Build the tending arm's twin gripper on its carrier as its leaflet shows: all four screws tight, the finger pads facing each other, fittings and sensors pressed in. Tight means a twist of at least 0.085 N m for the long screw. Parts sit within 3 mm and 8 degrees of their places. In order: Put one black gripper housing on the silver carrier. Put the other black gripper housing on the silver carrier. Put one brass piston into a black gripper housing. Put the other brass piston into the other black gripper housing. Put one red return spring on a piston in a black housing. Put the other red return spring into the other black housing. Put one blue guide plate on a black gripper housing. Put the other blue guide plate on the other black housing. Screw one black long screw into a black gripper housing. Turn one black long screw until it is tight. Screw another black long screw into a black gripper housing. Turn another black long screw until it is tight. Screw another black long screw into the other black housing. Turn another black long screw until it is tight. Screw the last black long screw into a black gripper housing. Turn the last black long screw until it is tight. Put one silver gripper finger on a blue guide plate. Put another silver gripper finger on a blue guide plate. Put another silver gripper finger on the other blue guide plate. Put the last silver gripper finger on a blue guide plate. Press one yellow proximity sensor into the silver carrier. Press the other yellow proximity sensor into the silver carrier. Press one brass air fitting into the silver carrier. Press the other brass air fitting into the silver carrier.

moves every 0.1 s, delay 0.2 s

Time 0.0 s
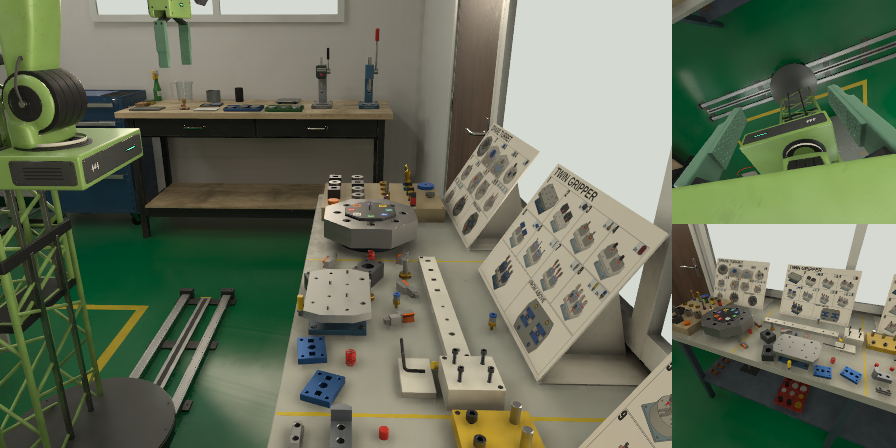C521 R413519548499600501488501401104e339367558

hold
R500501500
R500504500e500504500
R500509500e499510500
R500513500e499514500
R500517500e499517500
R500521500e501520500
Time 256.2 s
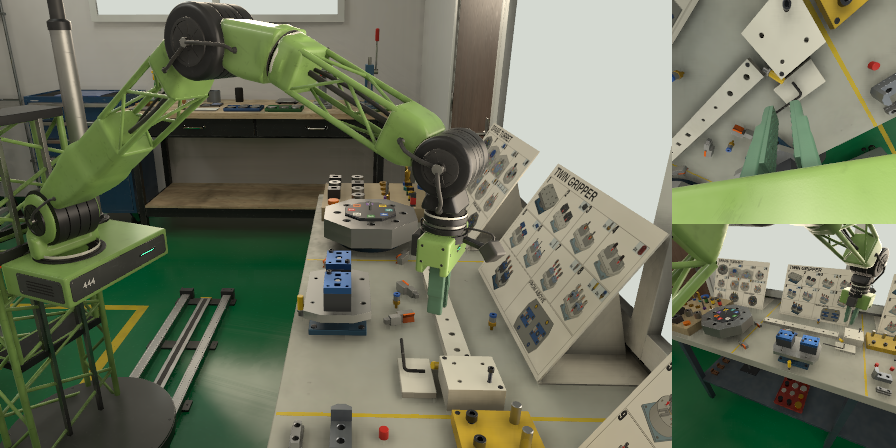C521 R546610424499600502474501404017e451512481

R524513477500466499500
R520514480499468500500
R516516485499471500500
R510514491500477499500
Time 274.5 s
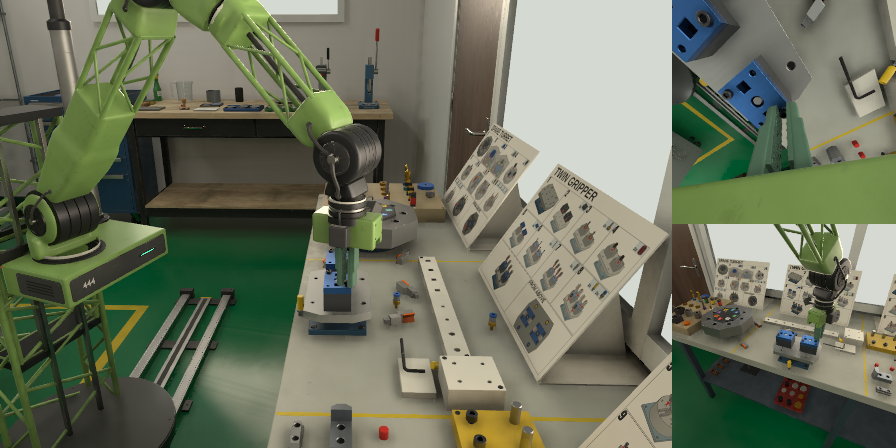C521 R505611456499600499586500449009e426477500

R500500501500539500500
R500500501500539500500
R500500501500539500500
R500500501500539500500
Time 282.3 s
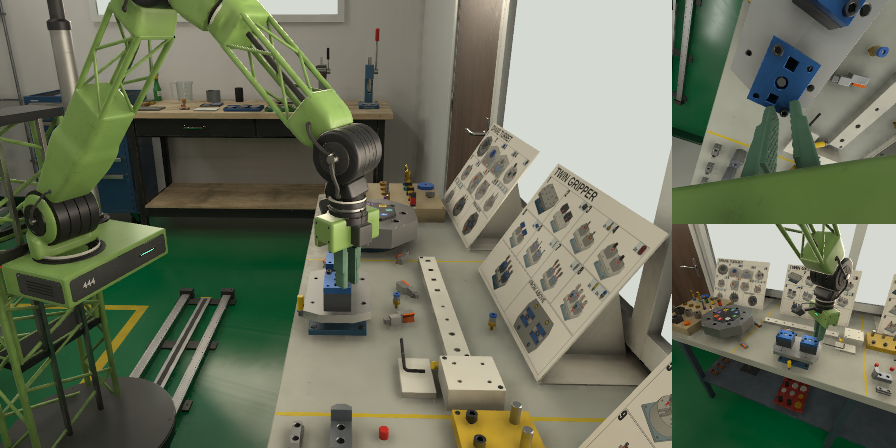C521 R503611455500600499573500568016e425477500

R500501501500525500500
R500501501500537500500
R500501500500541500500
R500501501500541500500
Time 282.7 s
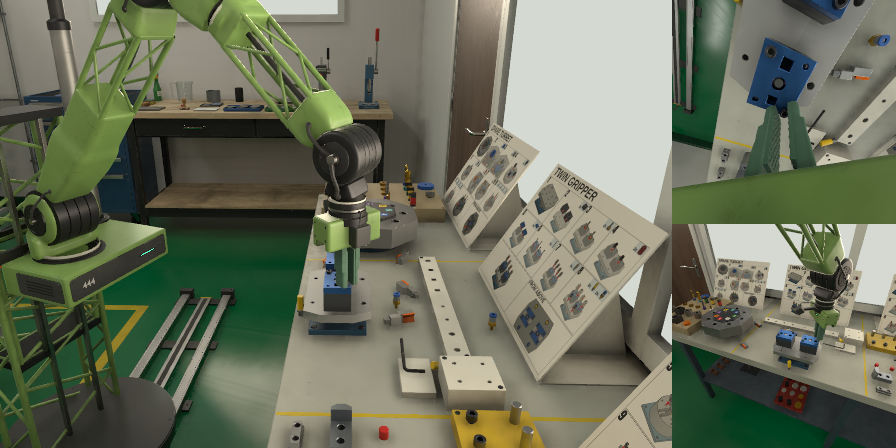C521 R504611456500600499588501548009e426477500

R500501501500540500500
R500501501500539500500
R500501501500539500500
R500501501500539500500
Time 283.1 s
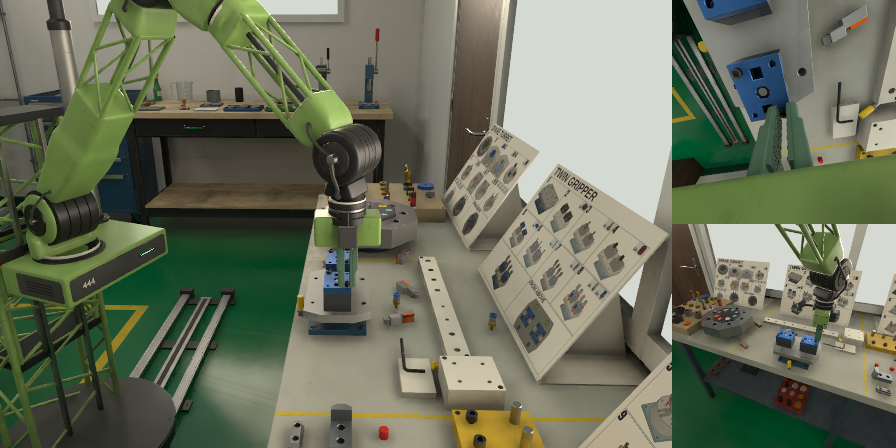C521 R505611456499600499599501488009e426477500

R500501501500539500500
R500501501500539500500
R500501501500539500500
R500501501500538500500
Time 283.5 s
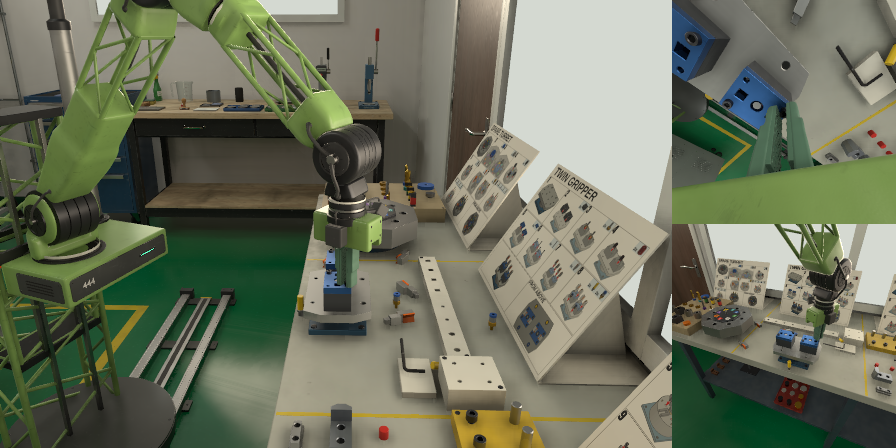C521 R506611456499600500570500428009e426477500

R500501501500538500500
R500501501500539500500
R500501501500539500500
R500500501500539500500
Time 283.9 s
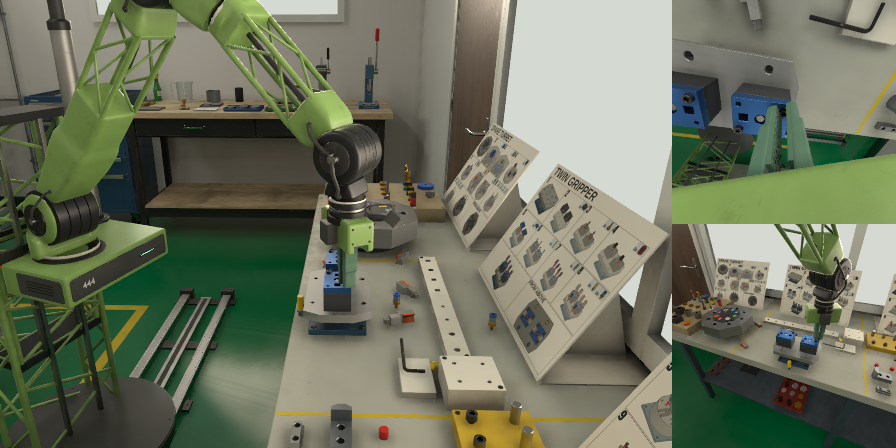C521 R506611456499600500518500402009e426477500

R500500501500539500500
R500500500500539500500
R500500500500540500500
R500500500500540500500
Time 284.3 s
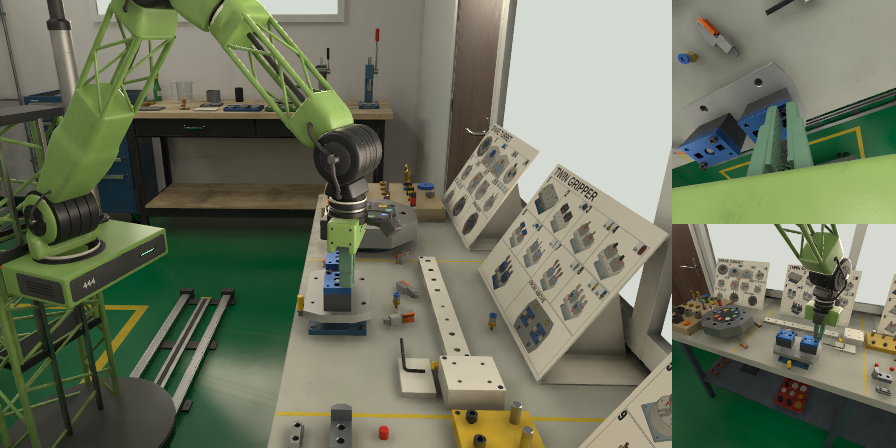C521 R506611455499600501466500406009e426477500

R500500500500540500500
R500500500500539500500
R500500501500539500500
R500500501500540500500
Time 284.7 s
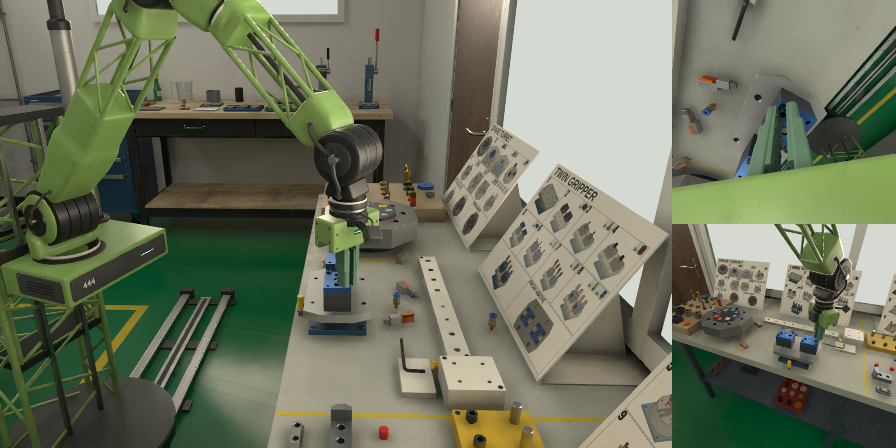C521 R506611454500600501418501443009e426477500

R500500501500541500500
R500500500500541500500
R500500501500541500500
R500500501500541500500
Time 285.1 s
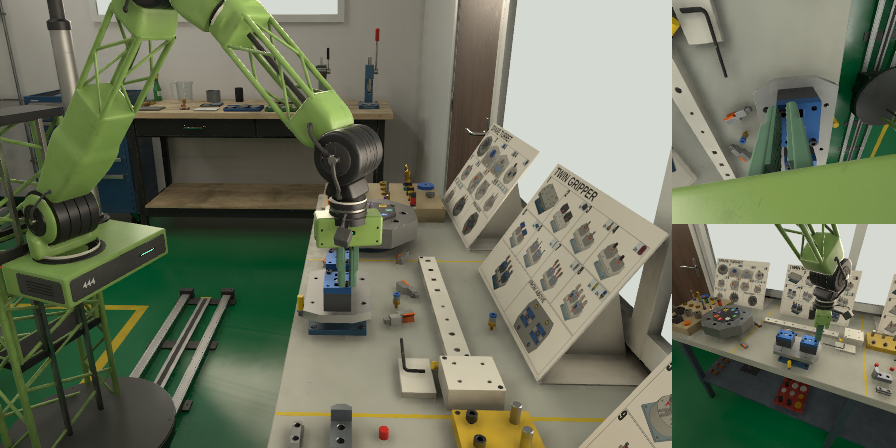C521 R505611453501600501400501501009e426477500

R500500501500541500500
R500500501500541500500
R500500501500541500500
R500500501500541500500
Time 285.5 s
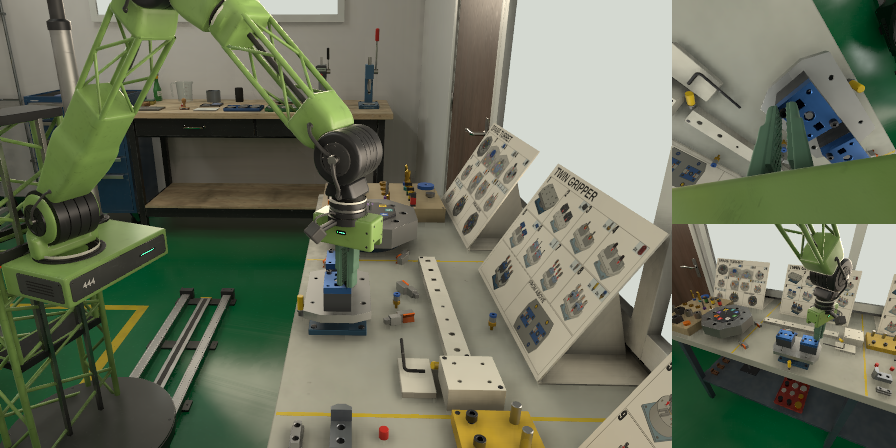C521 R504611453501600500425501566009e426477500

R500500501500541500500
R500500501500541500500
R500500501500540500500
R500500501500540500500
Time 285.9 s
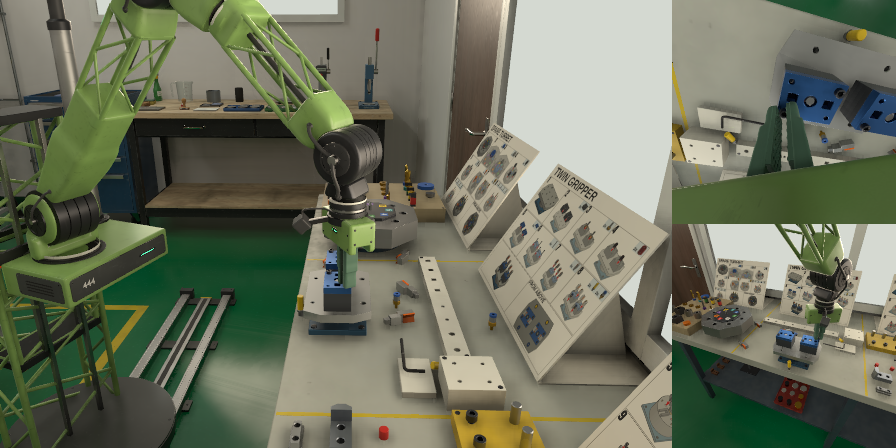C521 R504611454501600499470501595009e426477500

R500500501500530500500
R500500501500513500500
R500500501500503500500
hold
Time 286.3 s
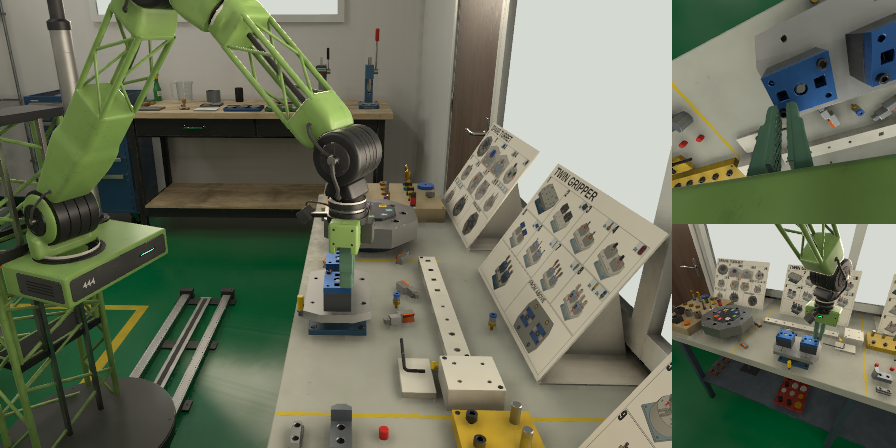C521 R503611454500600499520501598009e426477500

R500500501500499500514
R500500500500488500507
R500499500500472500500
R500499499500462500500
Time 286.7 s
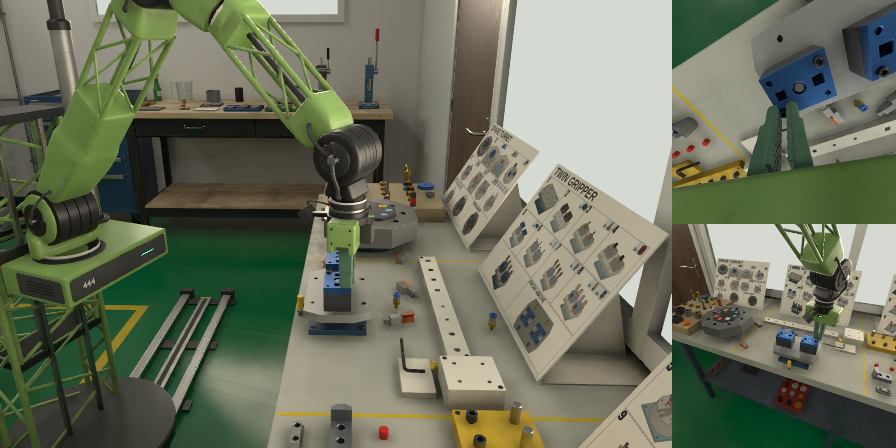C521 R503611455500600499518501598015e426477500

R500499500500459500500
R500500500500459500500
R500500500500459500500
R500500500500459500500
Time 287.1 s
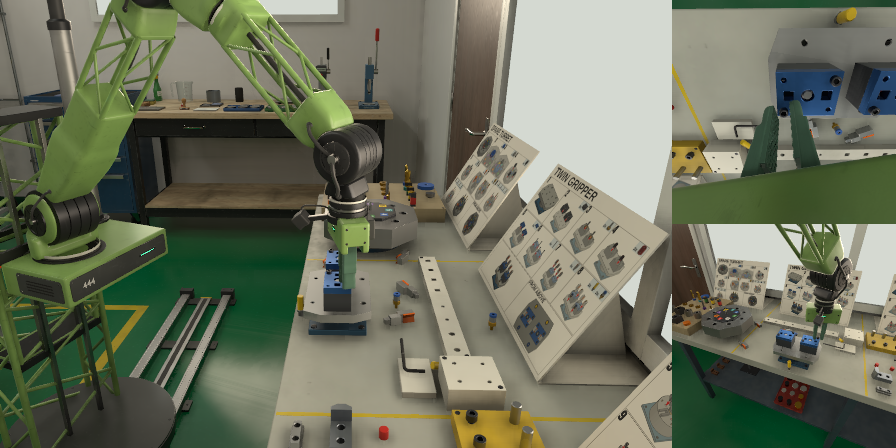C521 R504611454501600499455501589016e426477500

R500500500500459500500
R500500500500459500500
R500500500500459500500
R500500500500459500500
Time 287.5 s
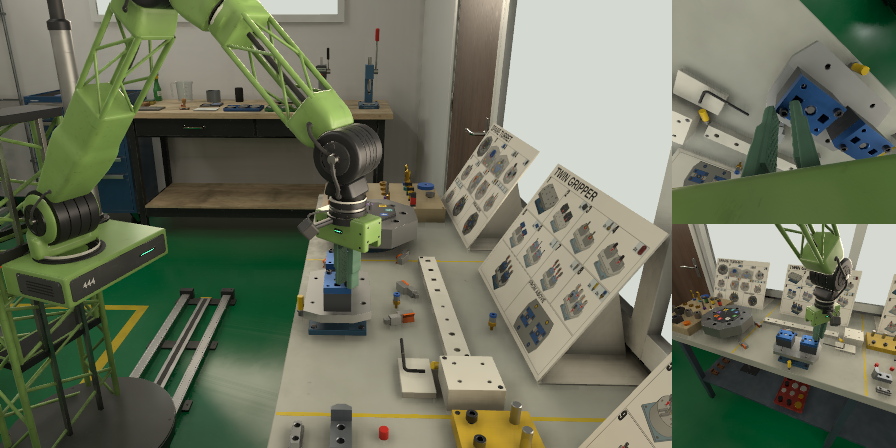C521 R505611453501600500415501552016e426477500

R500500500500459500500
R500500500500460500500
R501500500500461500500
R501500500500461500500
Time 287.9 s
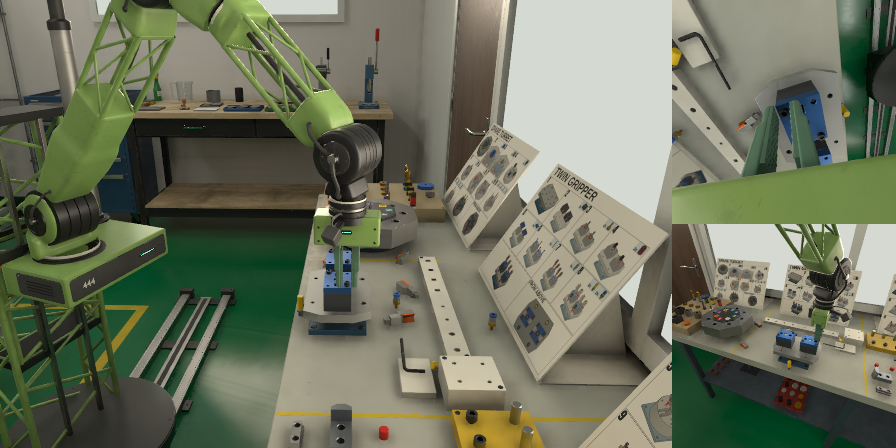C521 R506611453501600501401501485016e426477500

R500500500500461500500
R500500500500461500500
R500500500500461500500
R500500500500461500500
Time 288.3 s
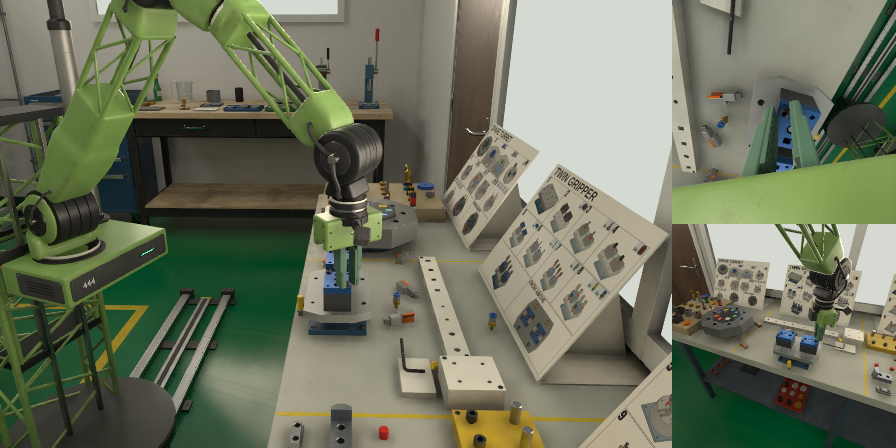C521 R507611454500600501427501432016e426477500

R499500500500461500500
R500500500500461500500
R500500499500461500500
R500500499500461500500
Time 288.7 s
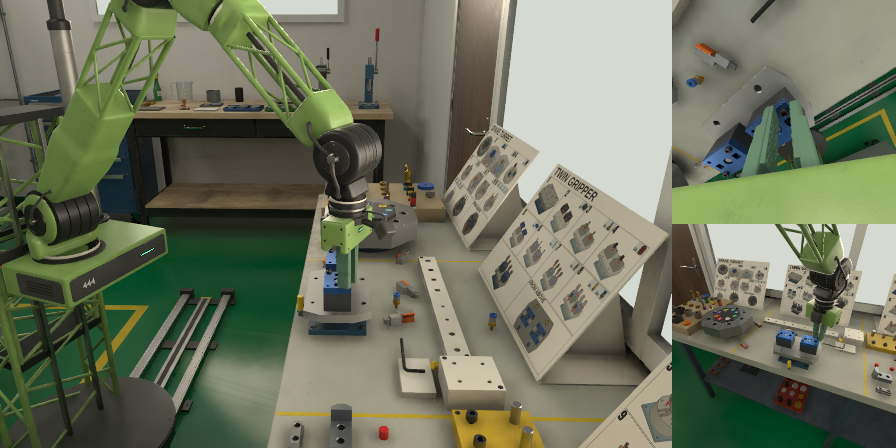C521 R507611455500600501471501404016e426477500

R500500500500461500500
R500500501500461500500
R499500501500461500500
R499500500500461500500
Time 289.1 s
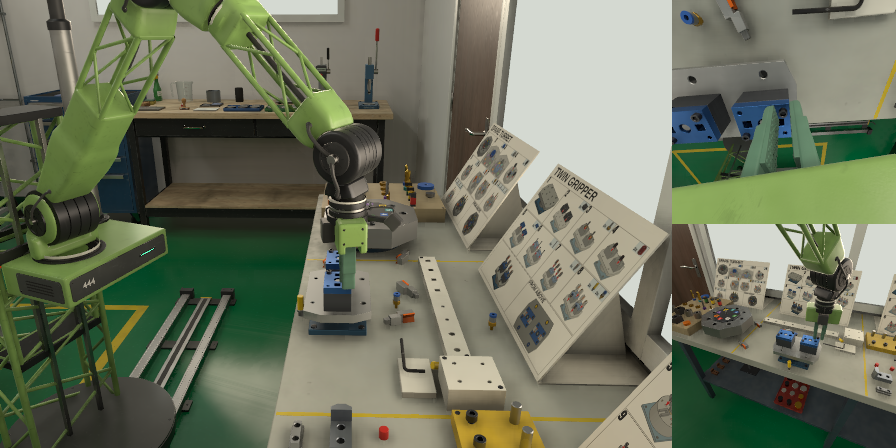C521 R506611456499600501531501405016e426477500

R500500500500461500500
R501500500500461500500
R501500500500461500500
R500500500500461500500
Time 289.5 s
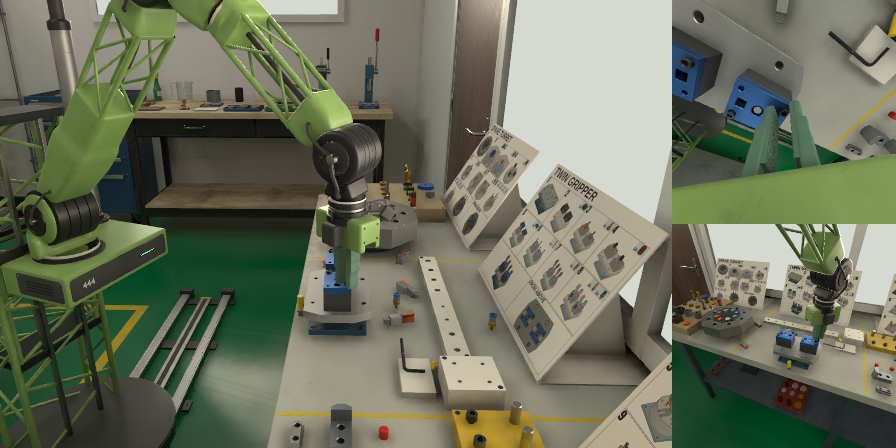C521 R505611456499600501579501439016e426477500

R500500500500461500500
R500500500500461500500
R500500501500461500500
R500500501500460499500
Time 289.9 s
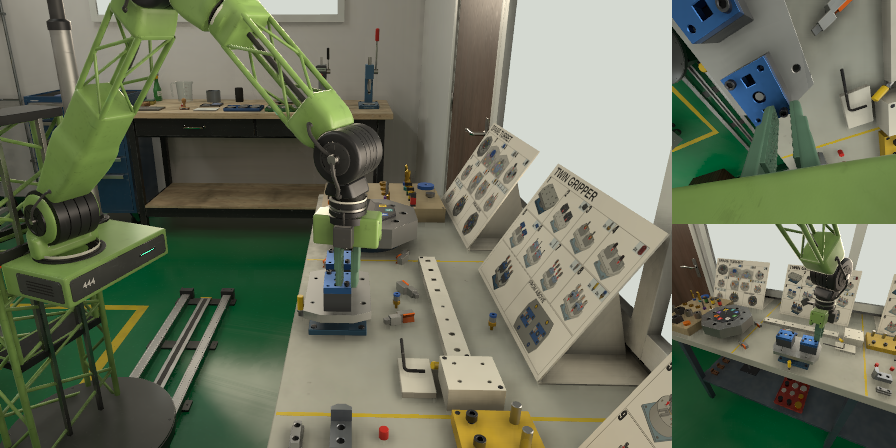C521 R504611456499600500600501502016e426477500

R500500500500459499500
R500500499500459500500
R500500500500470500500
R500500500500487500500
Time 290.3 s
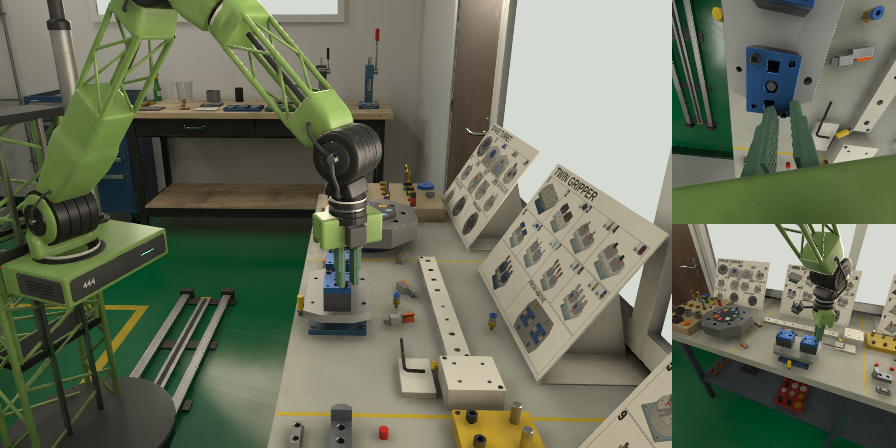C521 R504611456500600499580501560016e426477500

hold
hold
hold
hold
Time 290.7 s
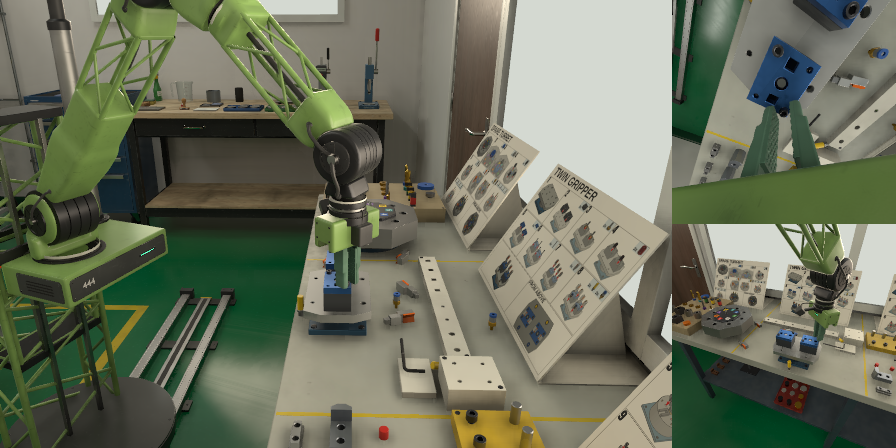C521 R504611455500600499573501569016e426477500

hold
R500501500
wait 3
R500501500500517500484
R500501500500535500500
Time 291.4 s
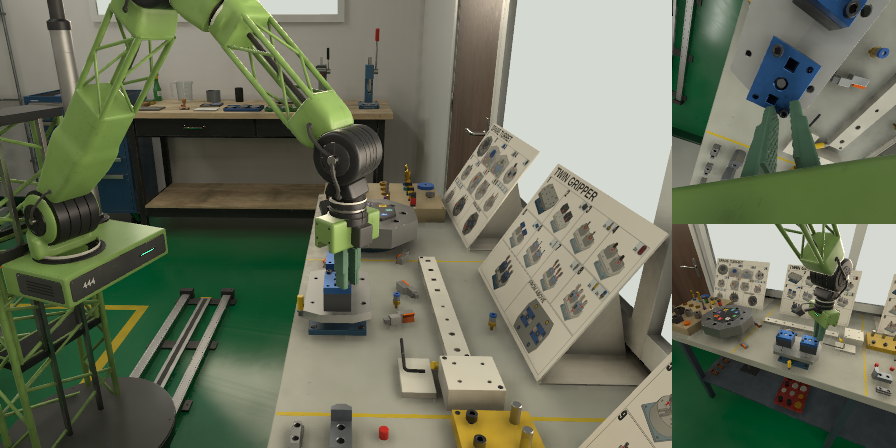C521 R504611455500600499573501568016e426477500

R500501501500541500500
R500500501500541500500
R500500501500541500500
R500500501500541500500
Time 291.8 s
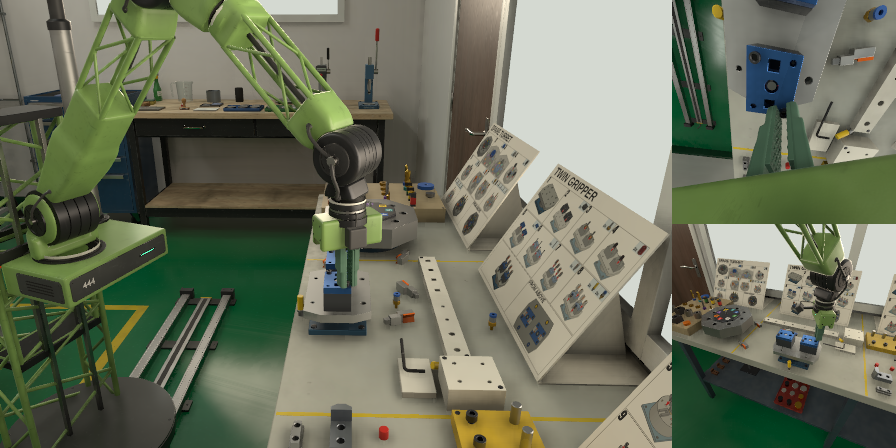C521 R504612456499600499598501518008e426477500

R500500501500540500500
R500500501500539500500
R500500501500539500500
R500500501500539500500
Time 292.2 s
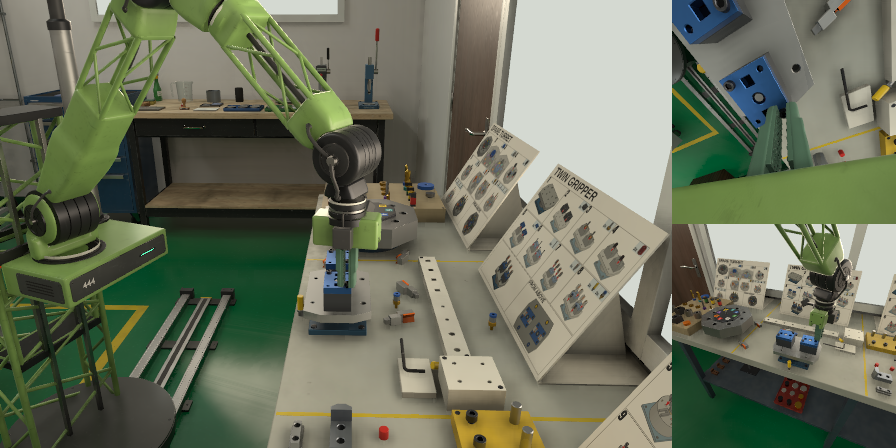C521 R505612456499600500591501458008e426477500

R500500500500539500500
R500500500500539500500
R500500500500539500500
R500500501500539500500
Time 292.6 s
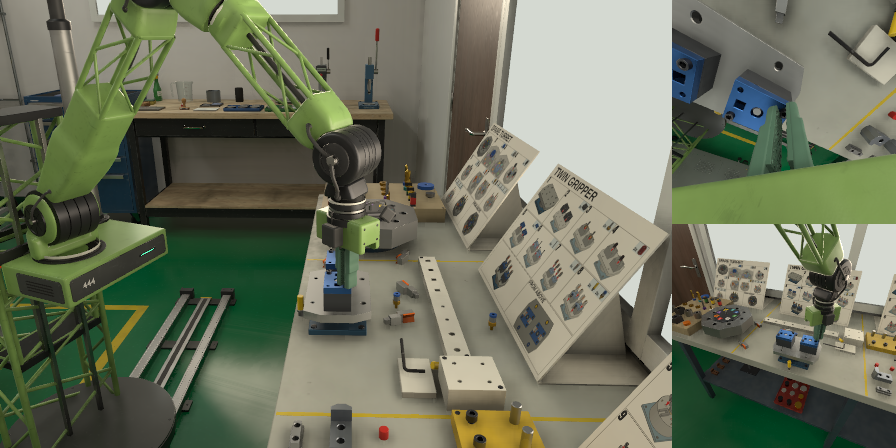C521 R506612456499600500551501414008e426477500

R500500500500539500500
R500500500500539500500
R500500500500539500500
R500499500500538500500
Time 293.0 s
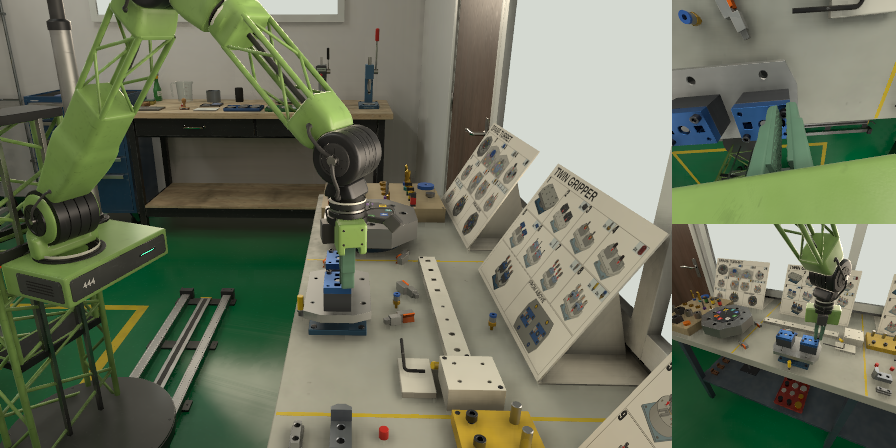C521 R506612455499600501493501400008e426477500

R500499500500538500500
R500499500500539500500
R500499500500539500500
R500499500500539500500
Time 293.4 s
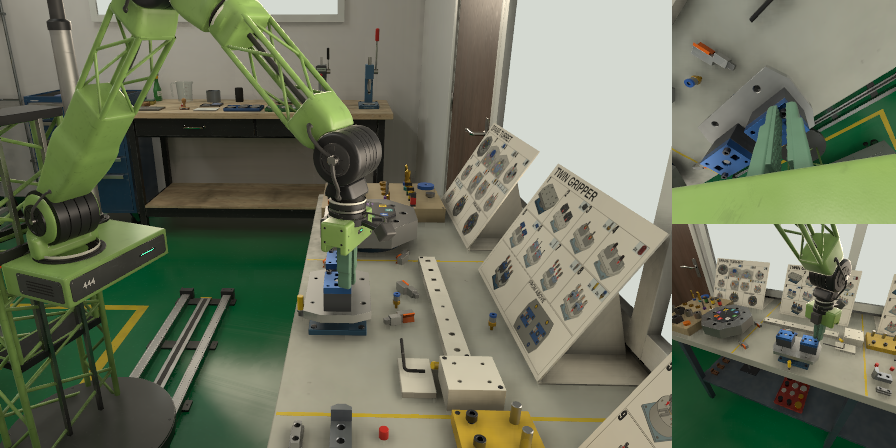C521 R506612454500600501445501417008e426477500

R500499500500539500500
R500499500500540500500
R500499500500541500500
R500499500500541500500
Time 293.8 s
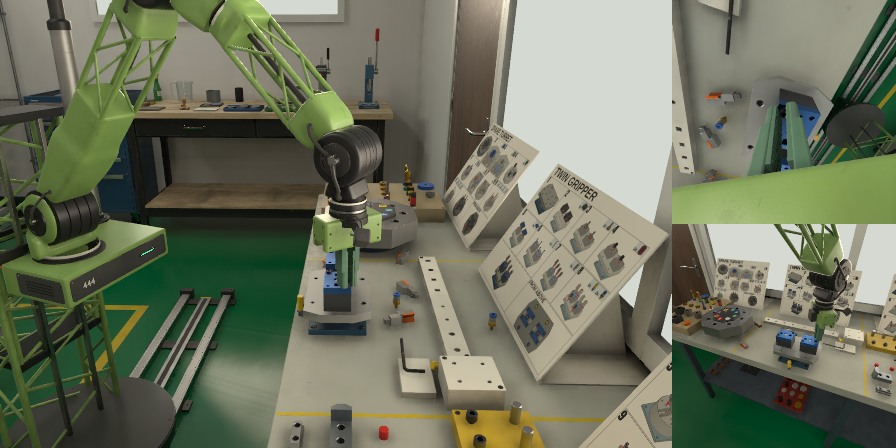C521 R506612454500600501405501470008e426477500

R500499500500541500500
R500499500500541500500
R500499500500541500500
R500499500500541500500
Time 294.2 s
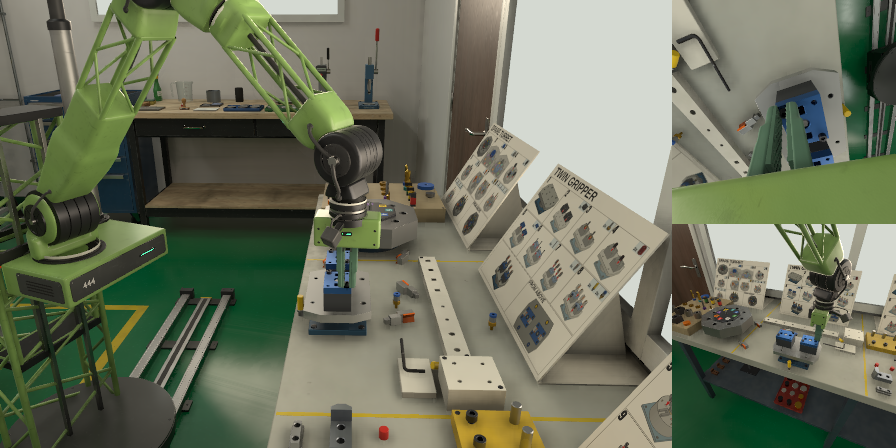C521 R505612453501600500403501525008e426477500

R500499500500541500500
R500499500500540500500
R500499500500540500500
R500499500500541500500
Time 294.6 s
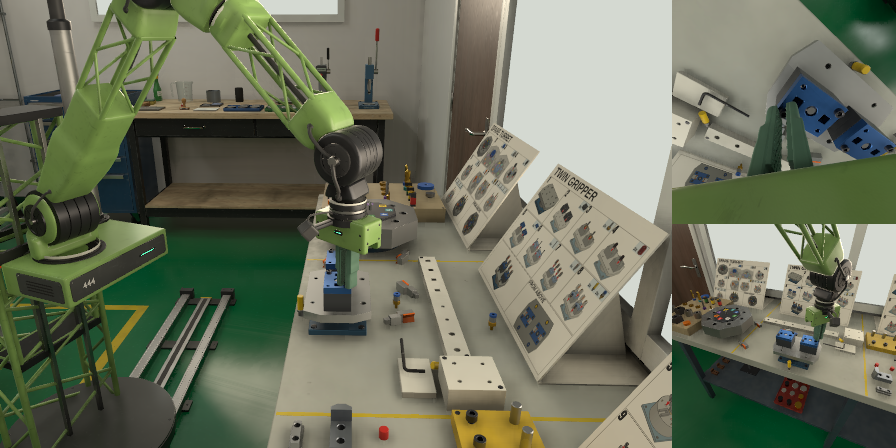C521 R504612453501600500436501577008e426477500

R500499500500541500500
R500499500500541500500
R500499501500536500500
R500499501500520500500
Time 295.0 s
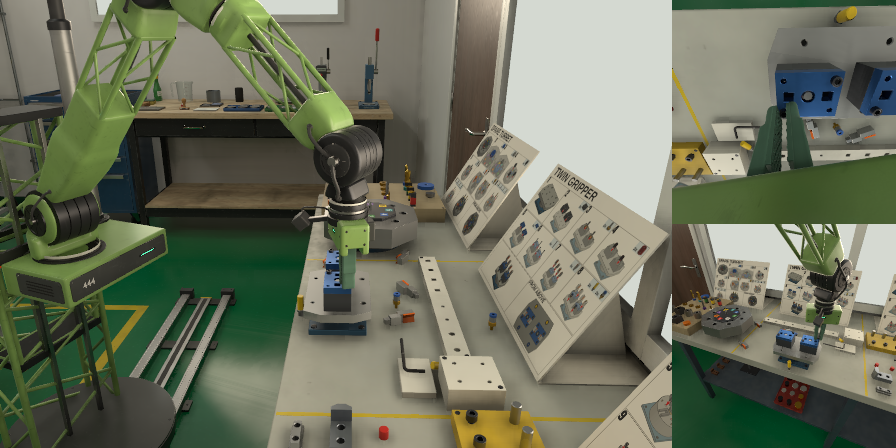C521 R503612454501600499493501600008e426477499

hold
hold
R499498500500482500514
R499497500499465500507
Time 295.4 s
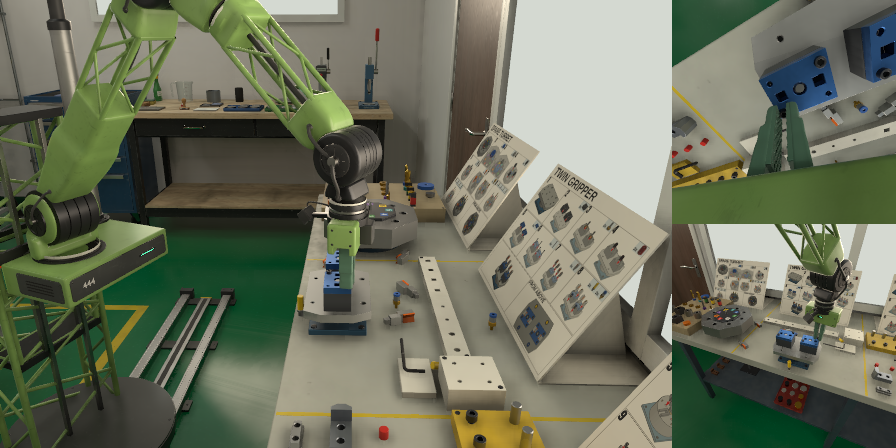C521 R503612454500600499519501598008e426477499

R500498500499459500500
R501500500500459500500
R500501499500460500500
R500501500500461500500
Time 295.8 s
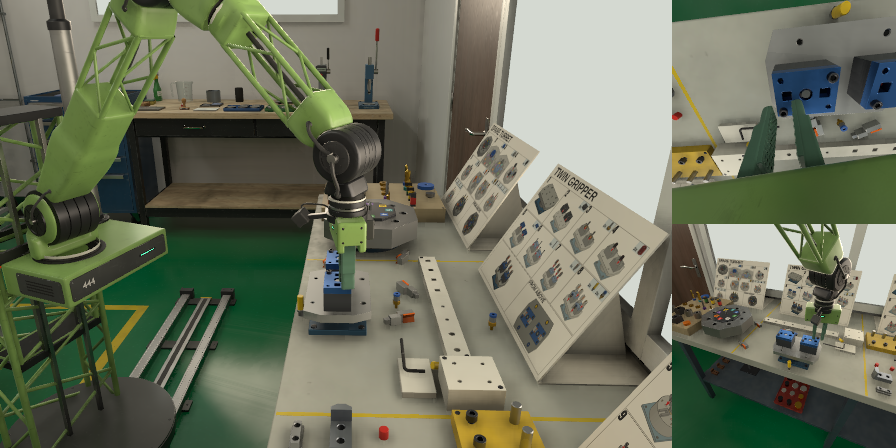C521 R504611454501600499463501593015e426477500

R500500500500461500500
R500500500500461500500
R500500500500461500500
R500500500500461500500
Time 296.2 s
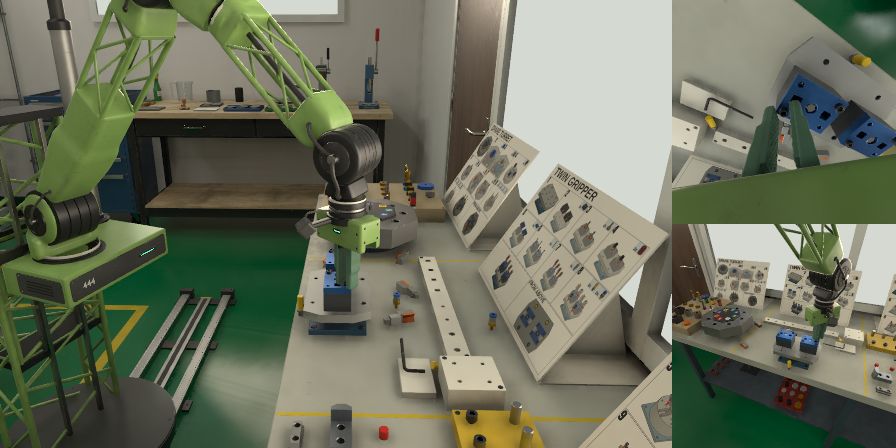C521 R504611453502600499421502561015e425477500

R500500500500461500500
R500500500500461500500
R500501500500461500500
R500500500500461500500
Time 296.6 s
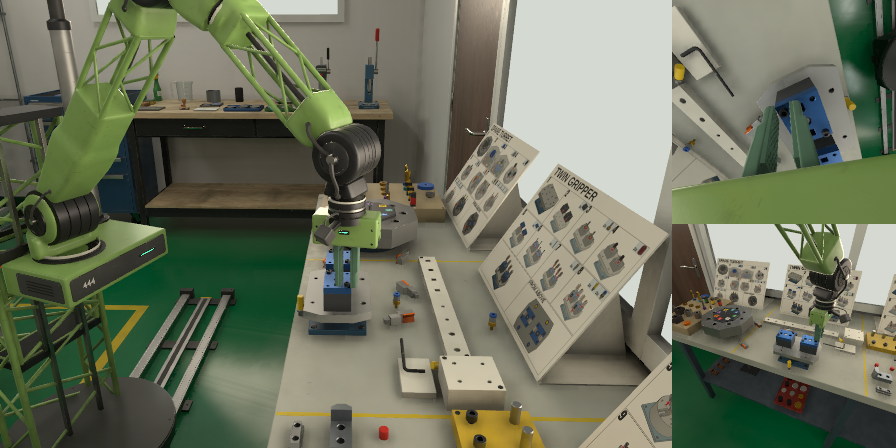C521 R505611453502600500400502506015e425477500

R500499500500462500500
R500500500500462500500
R500500500500461500500
R500500501500461500500
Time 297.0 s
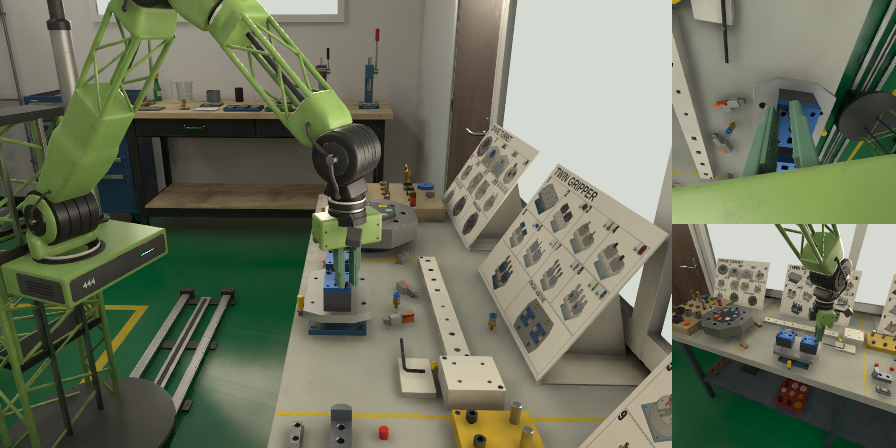C521 R506611454501600501414502449015e425477500

R500500501500461500500
R500500500500461500500
R500500500499461500500
R500500500499461500500
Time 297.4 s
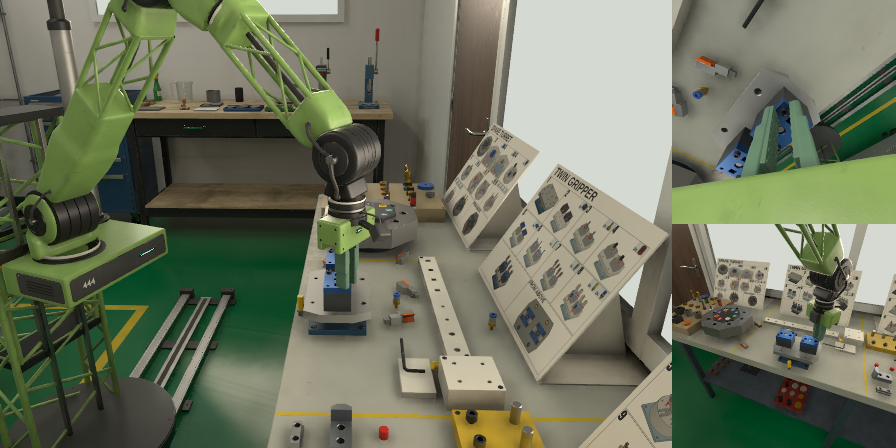C521 R506611455500600502458502409015e425477500

R500500500500461500500
R500500499500461500500
R500500500500461500500
R500500500500461500500
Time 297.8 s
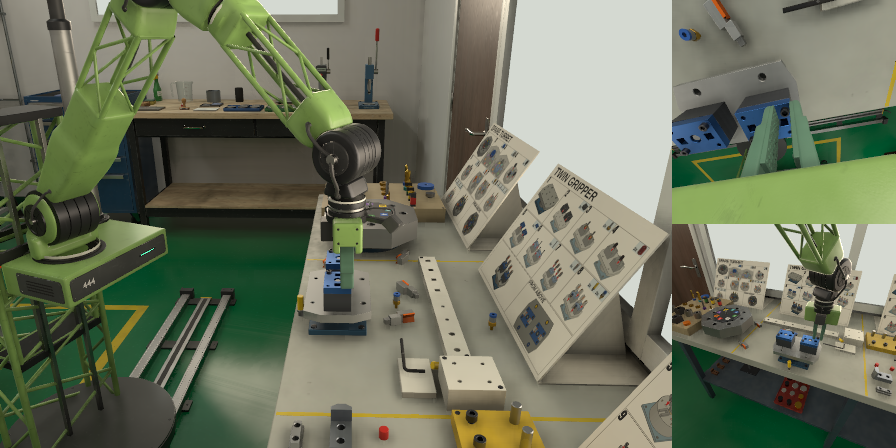C521 R506611456500600501516501401015e425477500

R500500500500460500500
R499500500500459500500
R499500500500459500500
R500500500500459500500
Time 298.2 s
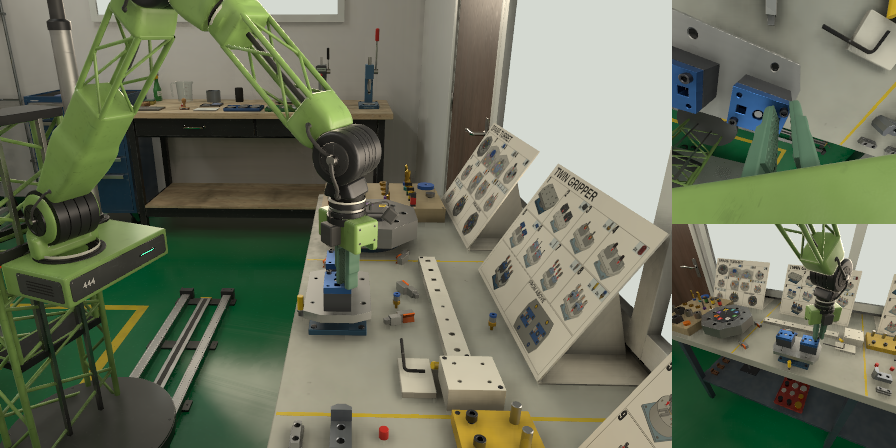C521 R505611456499600501570501429015e425477500

R501499500500459500500
R501500500500459500500
R500500500500459500500
R500500500500459500500
